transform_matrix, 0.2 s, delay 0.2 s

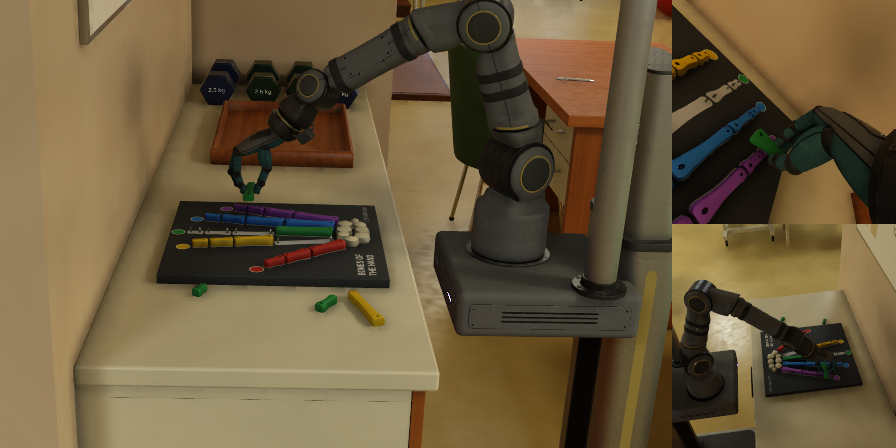R 521 -67 61, 6 -1 -100, 99 -9 6, 10, tips 12 26 104, 17 48 106, 3 50 105. Base. Camera 466 1688 658, -5 -93 -35, -100 4 4
matrix: 0.092 0.994 0.059 0.521 0.996 -0.092 -0.007 -0.067 -0.001 0.059 -0.998 0.061; gripper: 0.010; thumb: 0.012 0.026 0.104; index: 0.017 0.048 0.106; middle: 0.003 0.050 0.105
base: 0.000 0.000 0.000

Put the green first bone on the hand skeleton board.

matrix: -0.246 0.967 0.061 0.519 0.969 0.245 0.020 -0.043 0.005 0.064 -0.998 0.063; gripper: 0.000; thumb: 0.012 0.036 0.101; index: 0.017 0.041 0.103; middle: 0.003 0.047 0.104
